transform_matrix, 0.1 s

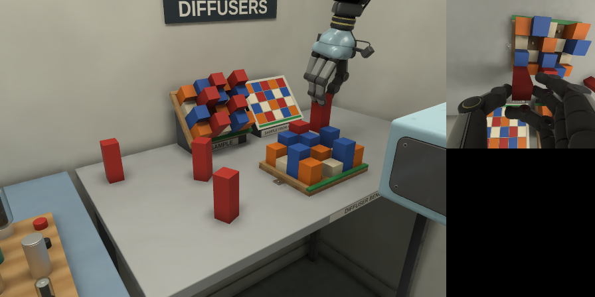R 628 -229 1052, 14 7 -99, -2 100 6, 34, tips 0 -28 175, 30 37 178, 0 30 179, -30 -17 149. Base. Camera 22 512 1286, 77 -50 -40, -55 -83 -2
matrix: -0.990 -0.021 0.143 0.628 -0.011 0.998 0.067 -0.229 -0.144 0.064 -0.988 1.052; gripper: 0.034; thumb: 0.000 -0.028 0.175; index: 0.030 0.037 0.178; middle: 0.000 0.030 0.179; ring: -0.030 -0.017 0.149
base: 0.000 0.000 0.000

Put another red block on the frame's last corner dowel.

matrix: -0.989 -0.020 0.144 0.628 -0.011 0.998 0.066 -0.230 -0.145 0.064 -0.987 1.041; gripper: 0.019; thumb: 0.000 -0.018 0.172; index: 0.030 0.036 0.178; middle: 0.000 0.015 0.175; ring: -0.030 -0.018 0.149
